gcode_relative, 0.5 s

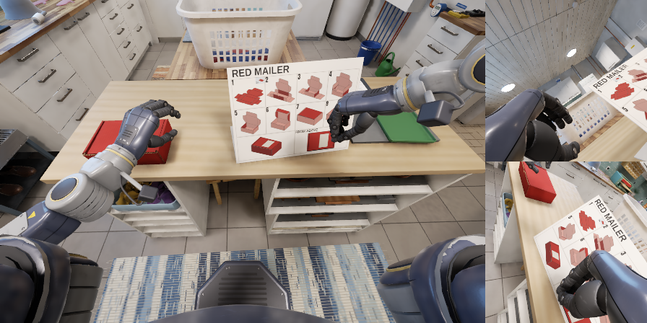R 402 -228 1112, 0 0 -100, 66 75 0, 0, tips 14 44 123, 20 51 126, 5 51 125, -13 51 122, -27 53 109. L 448 174 1112, 76 -30 -57, -53 22 -82, 29, tips 15 -25 125, 21 -68 126, 4 -69 126, -13 -70 121, -27 -71 109. Base. Head 0 54. Camera 106 1 1427, 58 0 -81, 0 -100 0

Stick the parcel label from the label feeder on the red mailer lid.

T1 G91 G1 X-0.1 Y-0.2 Z0.0 A0.0 B0.0 C0.0 S0.4
T2 G91 G1 X-0.1 Y-0.3 Z0.1 A0.0 B0.0 C0.0 S28.7
M100 (base) 6.8 -158.2 0.1
